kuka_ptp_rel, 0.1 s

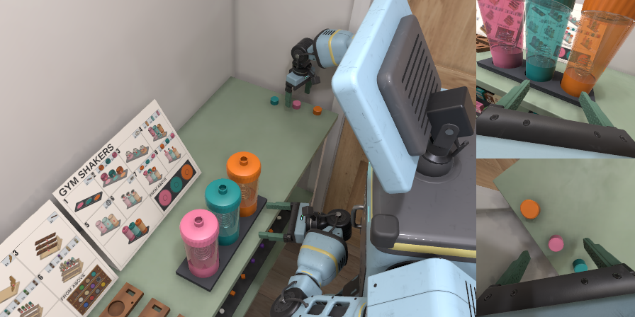R joints 106 86 -126 66 -77 64 10, 299 -722 48, 0 0 -100, 55 83 0, 104. L joints 47 -9 -107 92 -36 -107 -84, 321 -130 56, 97 -4 -22, -4 -100 0, 96. Torso joints 514. Base. Camera 252 588 1106, 14 -66 -74, -98 -21 0

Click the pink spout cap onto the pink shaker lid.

R: PTP_REL {A1 -0.61, A2 -0.23, A3 -0.22, A4 0.02, A5 0.40, A6 -0.76, A7 0.06}
R: GRIP(64.1)
